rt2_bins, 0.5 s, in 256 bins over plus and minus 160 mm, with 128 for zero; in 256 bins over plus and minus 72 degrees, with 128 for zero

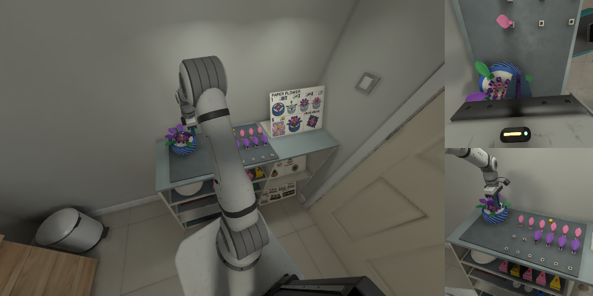R 624 -76 158, -2 -3 -100, -97 23 1, 7. Camera -8 109 724, 58 -35 -73, -51 -86 0

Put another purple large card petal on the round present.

0 171 182 115 129 127 198 255
